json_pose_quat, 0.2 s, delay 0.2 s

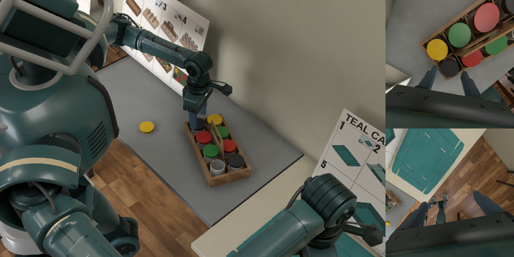R 500 -344 343, 0 0 -100, 0 -100 0, 110. L 372 299 80, 0 0 -100, -50 -86 0, 56. Base. Camera 269 -727 1124, 6 68 -73, 100 -8 1
{"right": {"position": [0.500, -0.344, 0.343], "rotation": [0.000, -1.000, 0.001, 0.000], "gripper": 0.110}, "left": {"position": [0.372, 0.299, 0.080], "rotation": [0.000, 0.966, -0.260, 0.002], "gripper": 0.056}, "base": [0.000, 0.000, 0.000]}

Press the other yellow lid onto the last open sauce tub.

{"left": {"position": [0.356, 0.303, 0.097], "rotation": [0.000, 0.982, -0.191, 0.002], "gripper": 0.062}}
